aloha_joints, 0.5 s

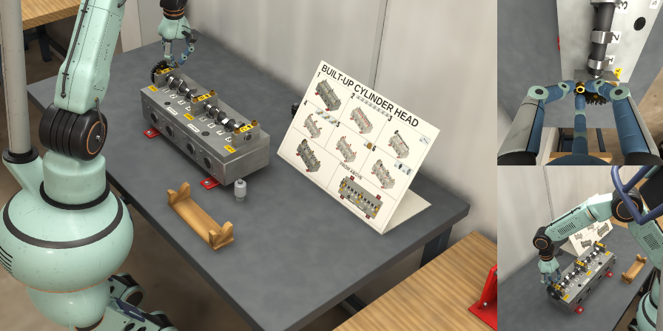R joints -32 22 94 -2 57 -121, 422 276 1015, -2 5 -100, -89 45 4, 18, tips 0 -17 147, 15 8 147, -15 8 147. Torso joints 265. Base. Camera -476 -1208 1988, 49 61 -62, 79 -62 1
[-0.553, 0.377, 1.632, -0.031, 0.996, -2.114, 0.13, 0.000, -0.017, 0.147, 0.015, 0.008, 0.147, -0.015, 0.008, 0.147, 0.265, 0.000, 0.000, 0.000]

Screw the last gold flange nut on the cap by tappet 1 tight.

[-0.552, 0.382, 1.637, -0.028, 0.987, -2.713, 0.00, 0.000, -0.006, 0.143, 0.002, 0.001, 0.142, -0.002, 0.002, 0.142, 0.265, 0.000, 0.000, 0.000]
